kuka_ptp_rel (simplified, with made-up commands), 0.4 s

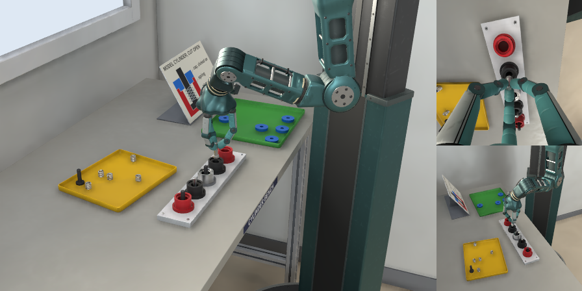R joints 34 -18 129 -36 -92 -122, 223 -174 913, 0 0 -100, 18 98 0, 5, tips 0 -11 152, 9 5 152, -10 6 152. Torso joints 781. Base. Camera 1043 892 1576, -55 -71 -45, -79 61 1

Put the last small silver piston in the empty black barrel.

PTP_REL {A1 0.11, A2 -0.87, A3 -5.37, A4 0.00, A5 5.11, A6 3.59}
GRIP(0.0)
